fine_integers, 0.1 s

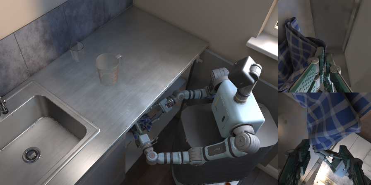R 430 -171 627, 85 45 -26, -51 64 -57, 61. L 525 -99 652, 26 -96 -3, 1 -3 100, 2. Camera 675 782 2090, -11 -61 -78, -99 13 4
42970,-17139,62651,-9722,15558,-991,6058,52464,-9916,65223,15948,2128,2047,247

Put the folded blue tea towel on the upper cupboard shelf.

42945,-17122,62657,-9723,15560,-991,6058,52134,-9222,64103,16037,1956,1949,37
